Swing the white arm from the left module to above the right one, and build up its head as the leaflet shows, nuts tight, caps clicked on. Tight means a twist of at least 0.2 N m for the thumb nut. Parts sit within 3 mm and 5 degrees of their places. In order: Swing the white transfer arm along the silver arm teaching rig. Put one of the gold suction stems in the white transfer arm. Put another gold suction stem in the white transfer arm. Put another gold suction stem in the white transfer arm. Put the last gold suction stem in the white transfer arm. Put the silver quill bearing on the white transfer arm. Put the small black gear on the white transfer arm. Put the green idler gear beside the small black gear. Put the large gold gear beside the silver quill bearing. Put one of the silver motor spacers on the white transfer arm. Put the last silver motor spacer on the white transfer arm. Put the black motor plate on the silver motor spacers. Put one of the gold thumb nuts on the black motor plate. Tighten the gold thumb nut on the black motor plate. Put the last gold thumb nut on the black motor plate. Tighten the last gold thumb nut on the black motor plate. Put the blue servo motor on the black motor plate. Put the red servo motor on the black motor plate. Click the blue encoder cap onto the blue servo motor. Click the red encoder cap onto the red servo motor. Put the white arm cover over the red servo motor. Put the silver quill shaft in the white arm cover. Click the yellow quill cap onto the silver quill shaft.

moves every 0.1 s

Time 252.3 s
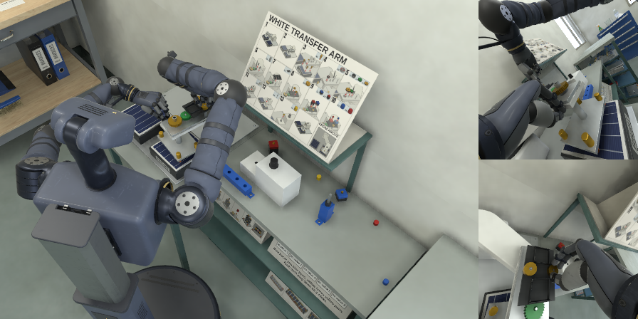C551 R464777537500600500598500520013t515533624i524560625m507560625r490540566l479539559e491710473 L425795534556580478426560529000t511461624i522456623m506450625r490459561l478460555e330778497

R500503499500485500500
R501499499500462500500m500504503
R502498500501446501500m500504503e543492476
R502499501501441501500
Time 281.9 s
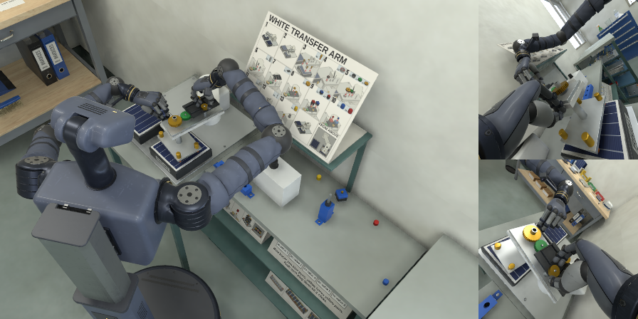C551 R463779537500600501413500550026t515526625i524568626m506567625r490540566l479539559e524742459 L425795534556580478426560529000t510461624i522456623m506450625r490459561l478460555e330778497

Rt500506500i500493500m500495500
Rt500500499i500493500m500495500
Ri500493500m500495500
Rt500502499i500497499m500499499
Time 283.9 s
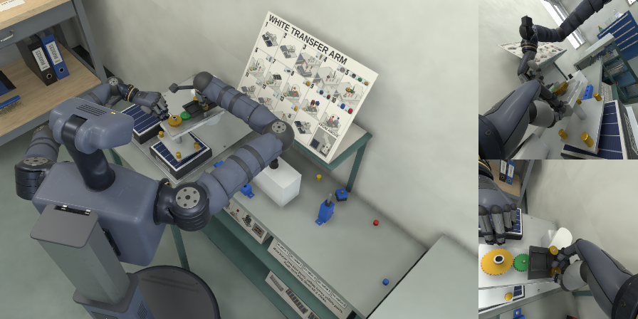C551 R463778537500600501489499599010t510535623i523557624m507563625r490541561l479540555e526735457 L424795534556580478426560529000t510461624i522456623m506450625r490459561l478460555e330778497

Rl500500502e498539503 Le500499500
Re495540503
Re493539503
Re490539503
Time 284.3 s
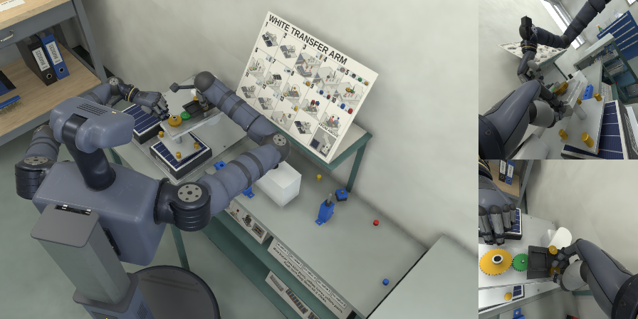C551 R463778537500600501489499599010t511535623i523557624m507563625r490541562l479540556e524750459 L425795534556580478426560529000t510461624i522457623m506450625r490459561l478460555e330778497

Re488538503
R502511500e485538503
Re482538503
Re480537502
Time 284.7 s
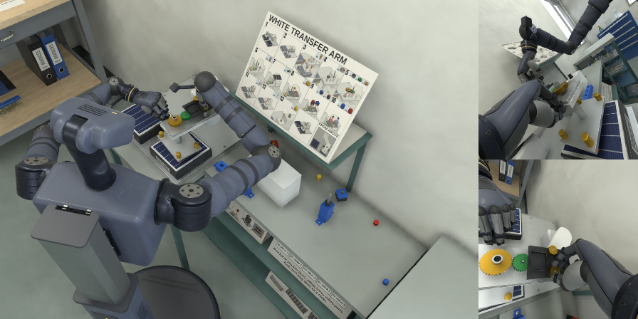C551 R463778537500600501489499599010t511535623i523557624m507563625r490541562l479540556e518765460 L425795534556580478426560529000t510461624i522457623m506450625r490459561l478460555e330778497

R502510499e477536502
Re474535502
Re472534501
Re474528500
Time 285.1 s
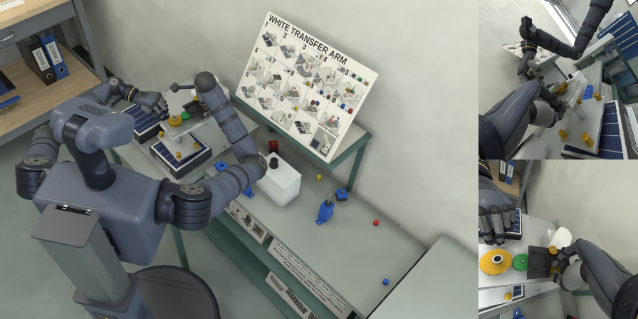C551 R463778537499600501489499599010t511535623i523557624m507563625r490541562l479540556e507778462 L425795534556580478426560529000t510461624i522456623m506450625r490459561l478460555e330778497

hold
hold
hold
R502506500499495499500 L496496509
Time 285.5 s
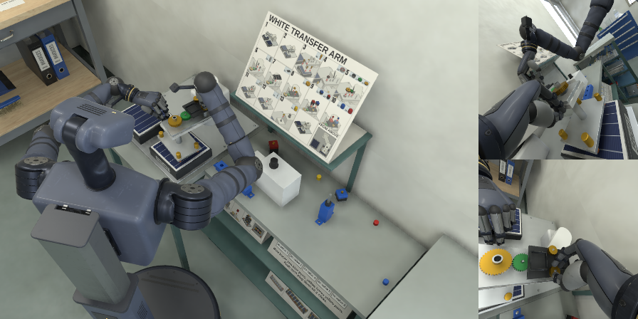C551 R463778537500600501488499599010t511535623i523557624m507563625r490541562l479540556e504781463 L424795534556580478426560529000t510461624i522456623m506450625r490459561l478460555e330778497

R502502500499491499500m499497499r500500501 L490491519500498500500
R502502500499493500500t504498501i501503501m499499500l500500501 L491486527500492501500
Rt502492501i501508501m500504500r500500502l500500502 L494484527501486503500
R501502499t501488501i501512501m500508500r500500502l500499503 L498482526501483504500
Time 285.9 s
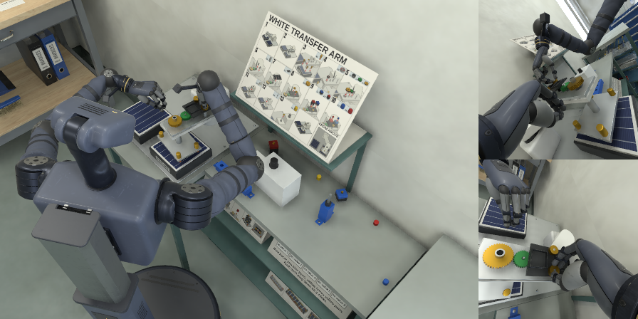C551 R464778537500600501480500598015t514534623i524563625m506565625r490541564l478540558e505780462 L421789546557581486421558519000t511461624i523452625m506450625r490459561l478460555e329774498

R501500499t501487502i500512501m500508501r500500502 L501483525501481504500
R503488496500499500500t501490501i500506500m500505500r500500502 L502483525501481504500
R505477489501498499500t500496500i500503500 L501484523501481504500
R512484474502495498500t500493500i500507500m500507500 L501484521500482503500e491483503
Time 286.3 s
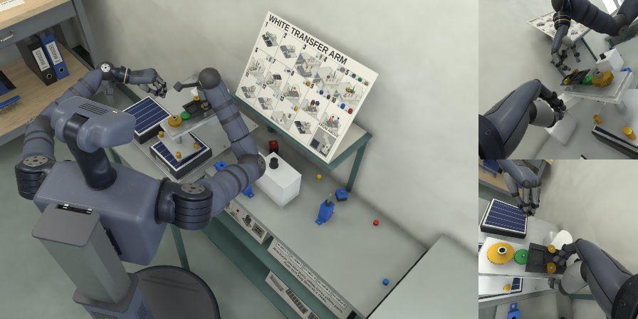C551 R465773533501600501477499597035t515521624i524572625m506572625r490541566l478539560e506778463 L422782557553585502415553496000t511461624i523452625m506450625r490459561l478460555e326769499

R521499459503492496500e531507472 L501487518500485502500
R529512454503491496500e542509458 L503491511500491501500
R531519455502491497500e540511451
R532523459502491497500
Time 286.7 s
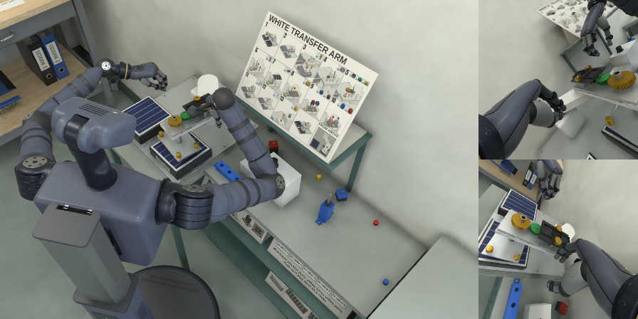C551 R477778514506600506465496594047t515516624i524578626m506578625r490541566l478539560e520782447 L423779561551586507416552487000t511461624i523452625m506450625r490459561l478460555e325765500

R533523462502492497500 L499500500501500500500
R536523464502494498500
R539523466502495498500
R542521467501496499500
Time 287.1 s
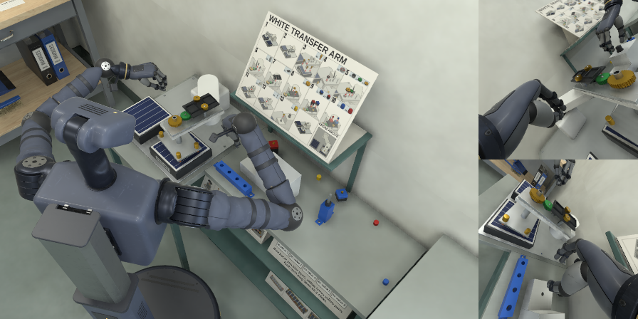C551 R493788499509599511456494590047t515516624i524578626m506578625r490541566l478539560e532785420 L423779561551585508416552487000t511461624i523452625m506450625r490459561l478460555e324765500

R543517468501497499500e516491434
R543514468501499498500e509491437
R542512467501500498500e501496442
R542510466501501498500e491505449
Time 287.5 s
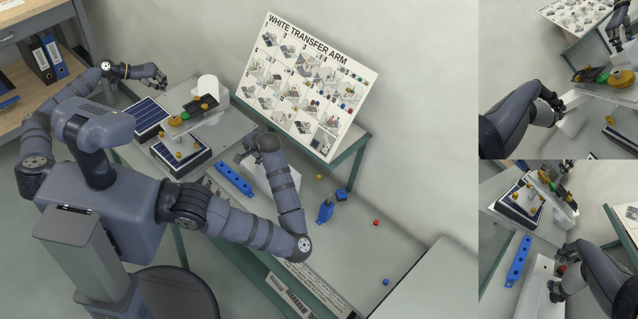C551 R511793485511599513455493589047t515516624i524578626m506578625r490541566l478539560e536782392 L423779561551585508416552487000t511461624i523452625m506450625r490459561l478460555e324765500

R543509466501502498500
R543508465501503499500
R542507464501504499500 Lt500497499
R543507464500505498500
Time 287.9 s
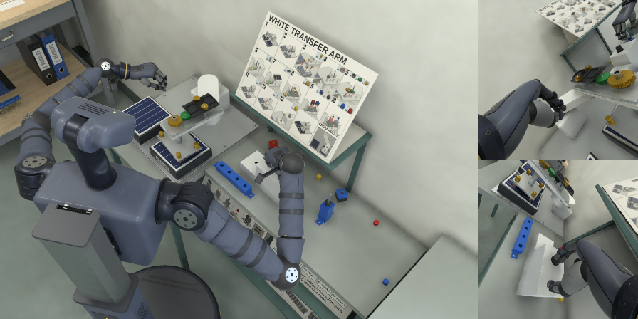C551 R529796470514598516459491591047t515516624i524578626m506578625r490541566l478539560e527789375 L423779561551585508416552487000t511461624i523452625m506450625r490459561l478460555e324765500

R544508465500506498500
R545511468500505499500
R546513471500505499500
R548514475500505499500
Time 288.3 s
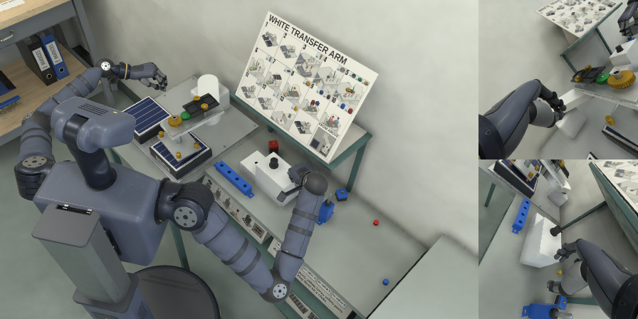C551 R549800456517597516465491593047t515516624i524578626m506578625r490541566l478539560e520793367 L423779561551585508416552487000t511460624i523452625m506450625r490459561l478460555e324765500

R549515480501505498500
R550517488501505498500
R551519496501506498500
R550521506501506497500
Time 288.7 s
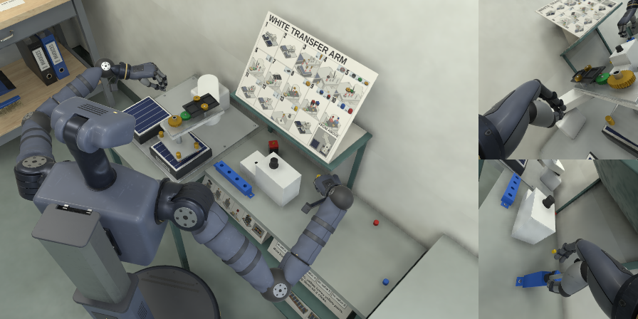C551 R571808452520597516473490596047t515516624i524578626m506578625r490541566l478539560e520793368 L423779561551585508416552487000t511460624i523452625m506450625r490459561l478460555e324765500

R547523515502505497500
R544524523502505497500
R539525527502505497500
R529525526501504497500
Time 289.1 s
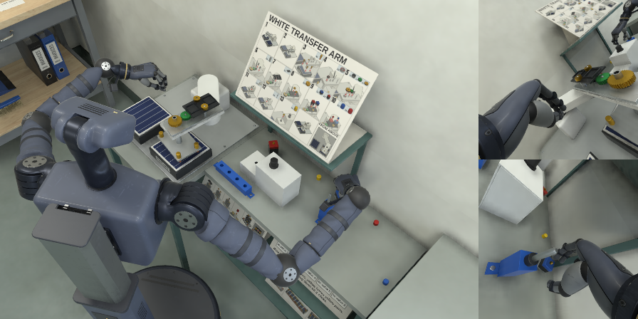C551 R589818461525595517479488597047t515516624i524578626m506578625r490541566l478539560e527791378 L423779561551585508416552487000t511460624i523452625m506450625r490459561l478460555e324765500

R518522523501502497500
R507513514
R501505506
L499500499
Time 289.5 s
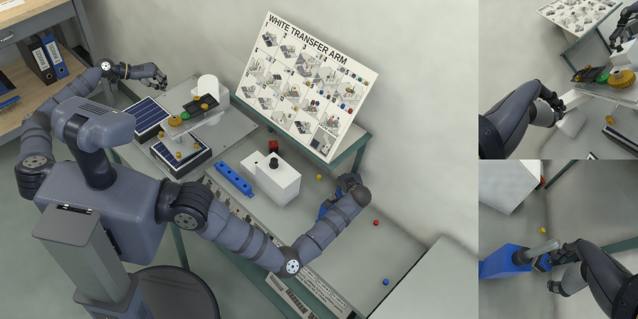C551 R592823466527595517479488597047t515516624i524578626m506578625r490541566l478539560e529791384 L423779561551585508416552487000t511460624i523452625m506450625r490459561l478460555e324765500

hold
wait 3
R500500501 L500500500
hold
hold
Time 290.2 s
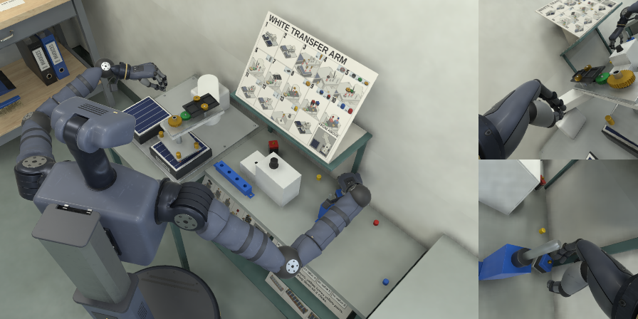C551 R592823466527595517479488597047t515516624i524578626m506578625r490541566l478539560e529791384 L423779561551585508416552487000t511460624i523452625m506450625r490459561l478460555e324765500

hold
R495504508500502500500
R490509515500503500500
R492514513500502500500
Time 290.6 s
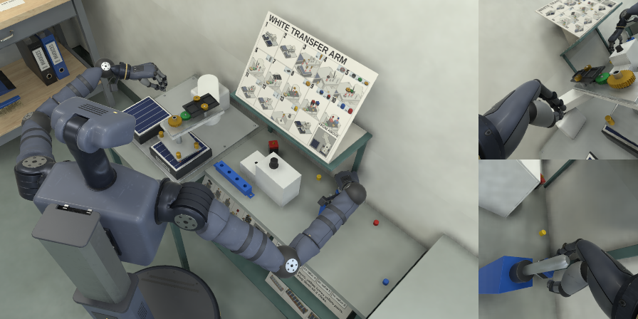C551 R590826470527595517482488598047t515516624i524578626m506578625r490541566l478539560e528792385 L423779561551585508416552487000t511460624i523452625m506450625r490459561l478460555e324765500

R496516506500501500500
R499516502
R499515500t500506500i500495500m500496500
R500509500t500507500m500495500
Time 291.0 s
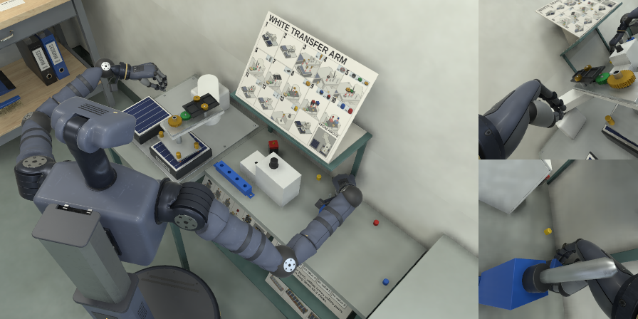C551 R589832471527595516483488598042t515519624i524575626m506576625r490541566l478539560e526794387 L423779561551585508416552487000t511460624i523452625m506450625r490459561l478460555e324765500

R500503500i500494500m500495500
Rt500505500i500494500m500495500
Rt500504500i500494500m500495500
Rt500501500i500499500m500499500
Rt501511497i499495498m500495498r500500499l501500499
Rt502522494i499490497m500490496r500500497l501500497
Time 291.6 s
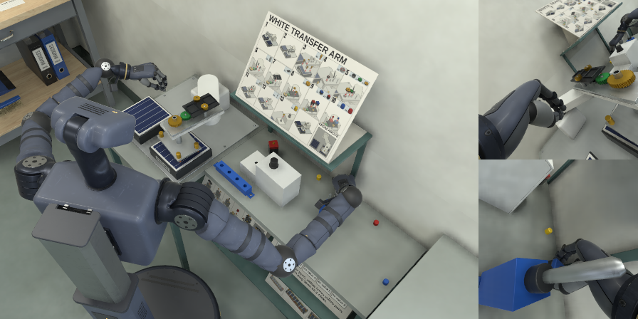C551 R590832471527595517483488598033t515523625i524570626m506571626r490541566l479539559e526795387 L423779561551585508416552487000t511460624i523452625m506450625r490459561l478460555e324765500

Rt503529491i498486496m499487495
Rr500500497l501500497
Ri498485496m499486495r500500497l501500497
hold
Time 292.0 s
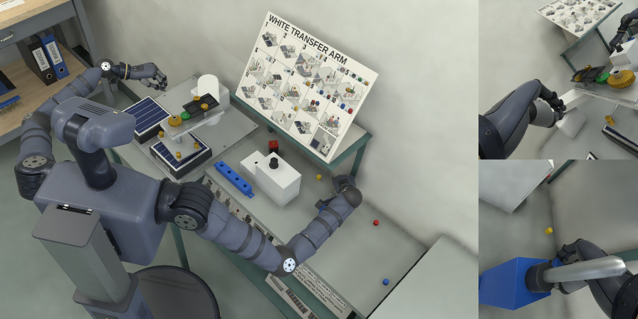C551 R590833471527595516483488598031t515524624i523570625m506570625r490540562l480539556e526795387 L423779561551585508416552487000t511460624i523452625m506450625r490459561l478460555e324765500

Rr500500497l500500498
hold
Rr499501497l500501498
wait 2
R500486492500499500500r500501498l500501499
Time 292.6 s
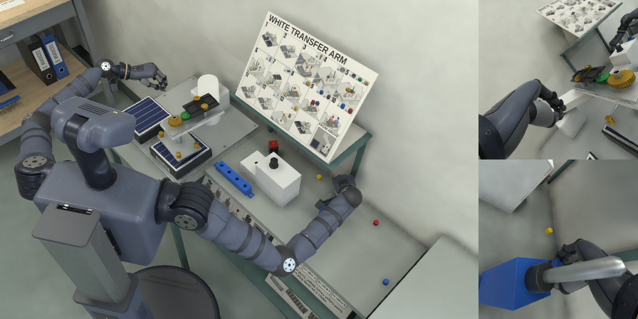C551 R590832471527595516483488598030t515524624i523569625m506570625r490541558l479540552e526795387 L423779561551585508416552487000t511460624i523452625m506450625r490459561l478460555e324765500

R500473481500498500500
R499468466501495500500t502528490r500501499l500501499
R496472454500493500500
R494475449500492500500
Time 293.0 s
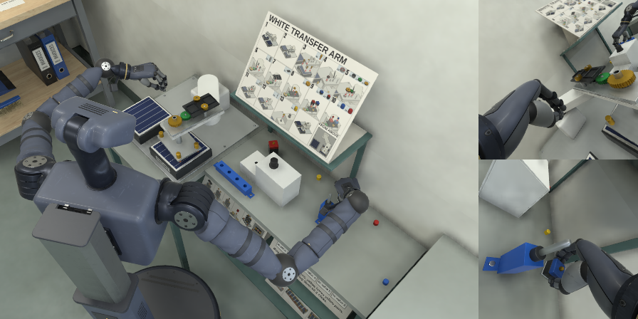C551 R589821458526595518476488596030t516524624i523569625m506570625r490542556l478541551e525792377 L423779561551585508416552487000t511460624i523452625m506450625r490459561l478460555e324765500

R490477449500491500500
R480478453500489501500
R470477461499488501500
R459477477499488500500
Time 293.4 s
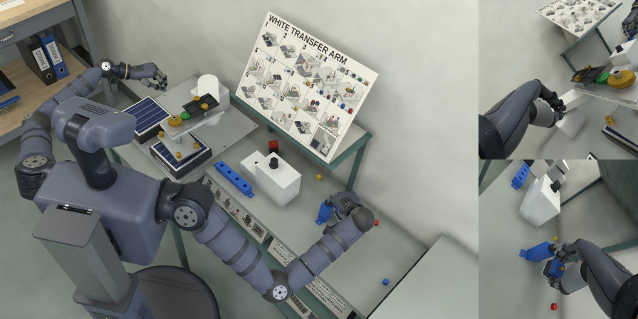C551 R580812438523595522462488592030t516524624i523569625m506570625r490542556l478541551e520791365 L423779561551585508416552487000t511460624i523452625m506450625r490459561l478460555e324765500

R452478494500488500500
R449481510500490501500
R450483520499492501500t501528491r500501499
R451484526499492501500
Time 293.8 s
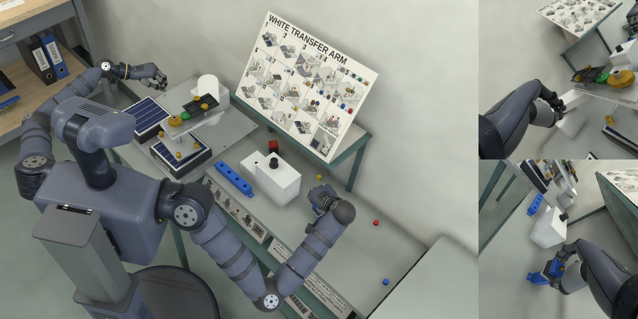C551 R560804441520595525449489585030t516524624i523569625m506570625r490542556l478541551e515793361 L423779561551585508416552487000t511460624i523452625m506450625r490459561l478460555e324765500

R453485529500493501500
R455484533501494501500
R457484535501494501500 Lm500501499
R459484537500494500500
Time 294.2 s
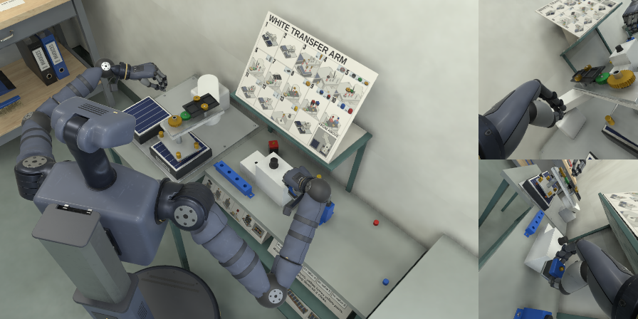C551 R541797455517595527441488580030t515524624i523569625m506570625r490543556l478541551e518793365 L423779561551585508416552487000t511460624i523452625m506449625r490459561l478460555e324765500

R461484538500495500500 Lm500502499
R461484539501495501500
R462484540501496501500e528478525
R462483540501496500500
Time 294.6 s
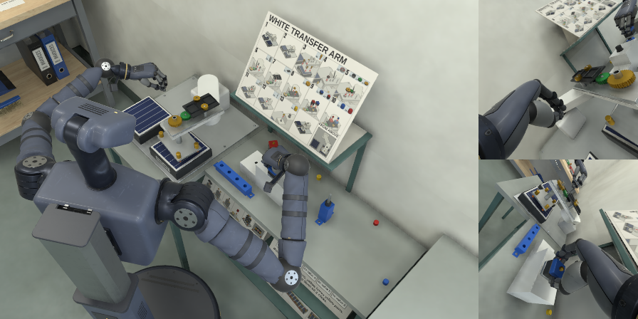C551 R524791472515595527436489576030t515524624i523569625m506570625r490543556l478541551e529786375 L423779561551585508415552487000t511460624i523452625m506449625r490459561l478460555e324765500

R462483539501497500500
R464484535501498500500
R467486531
R470487528e517469531
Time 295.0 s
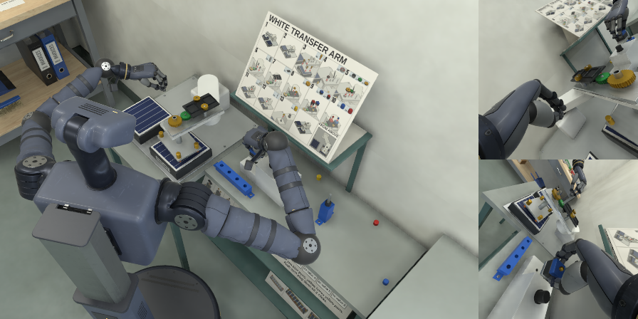C551 R509785487515595527433490573030t515524624i523569625m506570625r490543556l478541551e541770388 L423779561551585508415552487000t511460624i523452625m506449625r490459561l478460555e324765500

R474488526e507492536
R475488525e496517544
R473487526e490525550
R468484531
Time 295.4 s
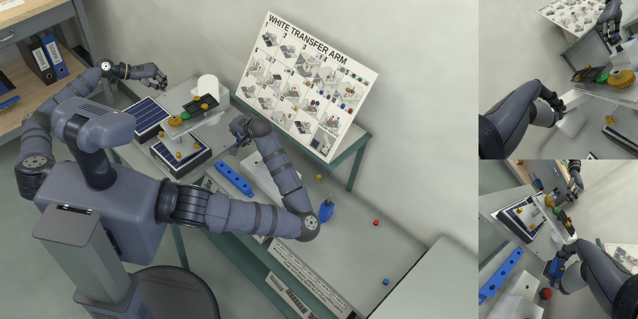C551 R498781498514595528433489574030t515524624i523569625m506570625r490543556l478541551e541772406 L423779561551586508415552487000t511460624i523452625m506449625r490459561l478460555e324765500

R463481536501501500500
R461481539501502500500
R464482541501503500500
R468483544501503500500
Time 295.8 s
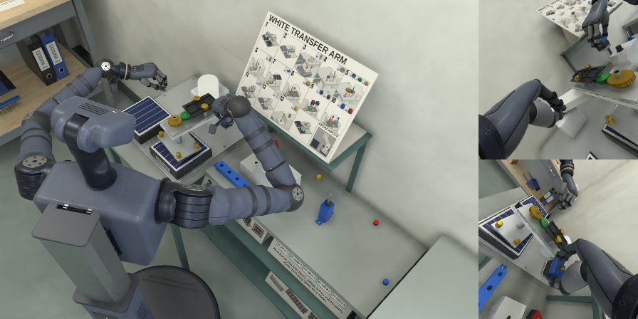C551 R483774515515595528435489575030t515524624i523569625m506570625r490543556l478541551e532776435 L423779561551585508416552487000t511460624i523452625m506449625r490459561l478460555e324765500

R471484546501503500500
R474487548501504500500
R476490549501504500500
R479496547501504500500
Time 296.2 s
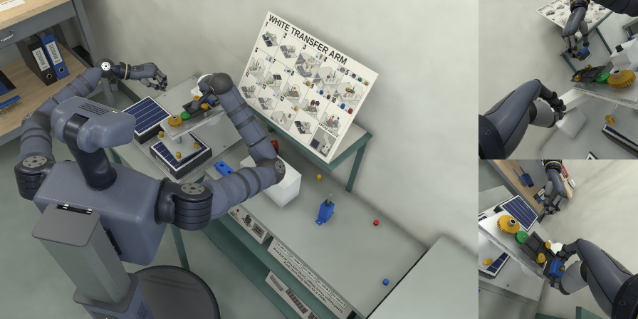C551 R471768536517595527439489579030t515524624i523569625m506570625r490543556l478541551e519772456 L423779561551585508416552487000t511460624i523452625m506449625r490459561l478460555e324765500

R484501539501504500500
R492507523
R499508508
R502506501
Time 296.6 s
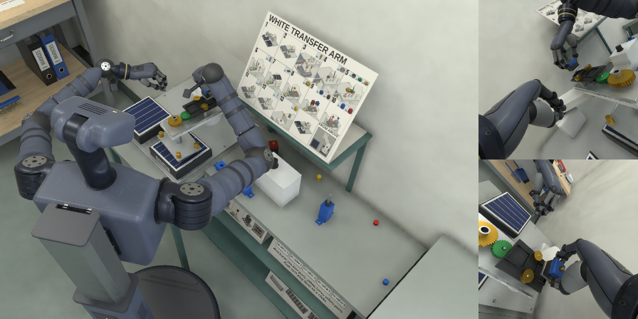C551 R467770547518595526442489581030t515524624i523569625m506570625r490543556l478541551e512771463 L422779561551585508416552487000t511460624i523452625m506449625r490459561l478460555e324765500

hold
hold
hold
R500502500498500501500
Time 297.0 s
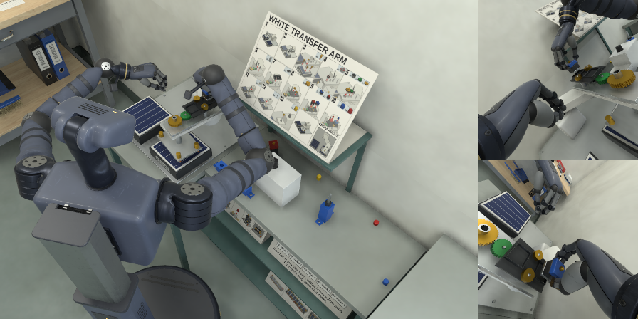C551 R467771547518595527442488581030t515524624i523569625m506570625r490543556l478541551e512771462 L423779561551585508416552487000t511460624i523452625m506449625r490459561l478460555e324765500

R501504500497500501500t501528491m500487496
R500503500498500501500
R499502500
R499501499
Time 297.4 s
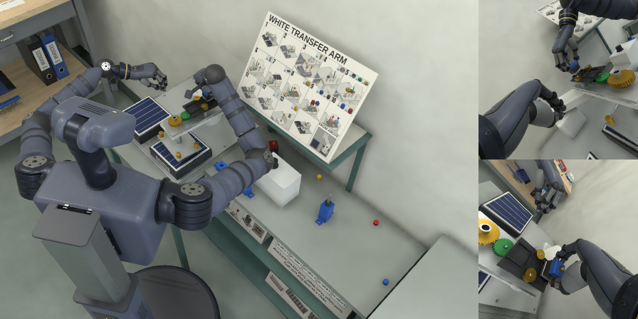C551 R467773548516596524442490581030t514524624i523569625m506570625r490543556l478541551e512771463 L423779561551585508416552487000t511460624i523452625m506449625r490459561l478460555e324765500

R500501499 Lt500497500
R500502499
R500503500
R500503500
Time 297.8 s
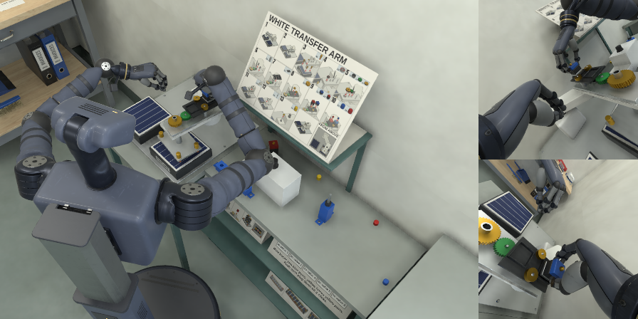C551 R467774548516596524442490581030t514524624i523569625m506570625r490543556l478541551e512772462 L423779561551585508416552487000t512460624i523452625m506449625r490459561l478460555e324765500

R500503499
R500503499
R500503500
hold
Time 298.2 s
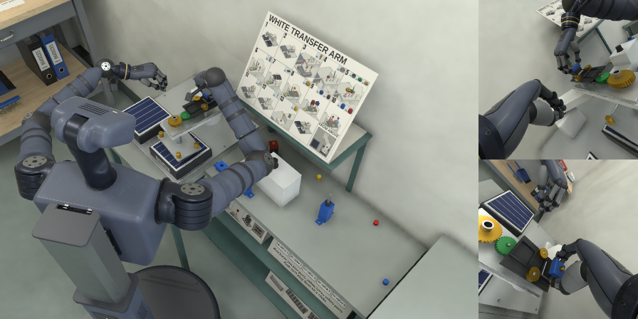C551 R467776548516596524442490581030t514524624i523569625m506570625r490543556l478541551e512773462 L423779561551585508416552487000t512460624i523452625m506449625r490459561l478460555e324765500

hold
Rt502522494i499490498m500490497
R500500500t500507498i500497499m500496499
Rt500499500i500501500m500501500
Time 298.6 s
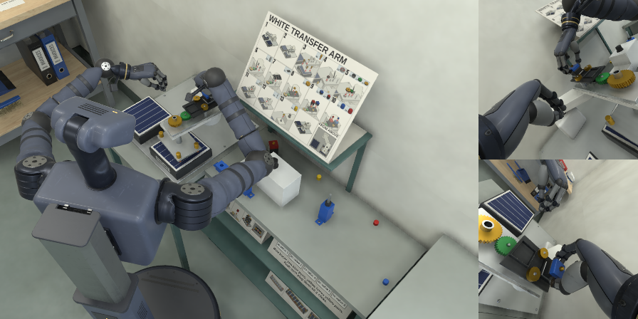C551 R467776548516596524442490581031t514523624i524569625m507570625r490543556l478541551e512773461 L423779561551585508416552487000t512460624i523452625m506449625r490459561l478460555e324765500

R500497500t500498500i500502500m500502500
R500485500t500498500i500503500m500503500
R500474498499501500500t500500499i500501500m500501500
R502472487498505502500t500494500i500506500m500505500r500499501l500499501
